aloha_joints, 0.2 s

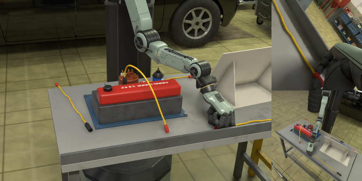R joints -46 21 71 -4 -51 -6, 540 472 -1, 14 -5 -99, 63 77 5, 4, tips 22 38 128, 24 71 130, 8 52 79, -13 49 71. Torso joints 680. Base. Camera 1865 279 843, -88 -11 -46, -13 99 2
[-0.799, 0.369, 1.233, -0.067, -0.895, -0.109, 0.03, 0.022, 0.038, 0.128, 0.024, 0.071, 0.130, 0.008, 0.052, 0.079, -0.013, 0.049, 0.071, 0.680, 0.000, 0.000, 0.000]

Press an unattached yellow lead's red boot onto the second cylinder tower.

[-0.799, 0.369, 1.230, -0.067, -0.892, -0.109, 0.00, 0.023, 0.041, 0.127, 0.025, 0.068, 0.129, 0.008, 0.053, 0.078, -0.013, 0.050, 0.069, 0.680, 0.000, 0.000, 0.000]
